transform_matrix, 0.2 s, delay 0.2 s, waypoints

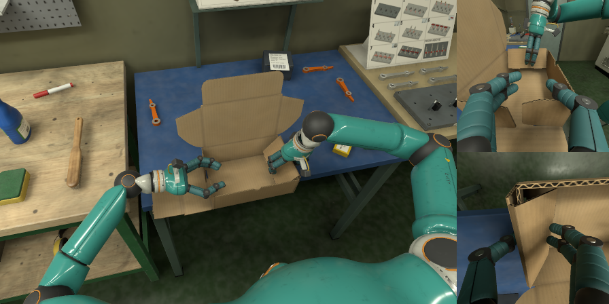R 484 -123 898, 23 9 -97, -2 100 9, 42, tips 0 -27 144, 12 34 146, -12 30 146. L 468 90 938, 2 -98 -18, -100 -1 -7, 42, tips 0 30 146, 12 -26 146, -12 -32 147. Base. Camera 23 181 1608, 60 -17 -78, -23 -97 3
right matrix: -0.972 -0.025 0.232 0.484 -0.003 0.996 0.094 -0.123 -0.233 0.090 -0.968 0.898; gripper: 0.042; thumb: 0.000 -0.027 0.144; index: 0.012 0.034 0.146; middle: -0.012 0.030 0.146
left matrix: -0.064 -0.998 0.023 0.468 -0.177 -0.011 -0.984 0.090 0.982 -0.067 -0.176 0.938; gripper: 0.042; thumb: 0.000 0.030 0.146; index: 0.012 -0.026 0.146; middle: -0.012 -0.032 0.147
base: 0.000 0.000 0.000

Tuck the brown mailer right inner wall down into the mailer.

right matrix: -0.973 -0.020 0.229 0.485 0.004 0.995 0.102 -0.125 -0.230 0.101 -0.968 0.897; gripper: 0.022; thumb: 0.000 -0.022 0.144; index: 0.012 0.030 0.146; middle: -0.012 0.024 0.145
left matrix: -0.067 -0.998 0.020 0.469 -0.169 -0.009 -0.986 0.090 0.983 -0.069 -0.168 0.931; gripper: 0.012; thumb: 0.000 0.009 0.139; index: 0.012 -0.012 0.142; middle: -0.012 -0.016 0.143
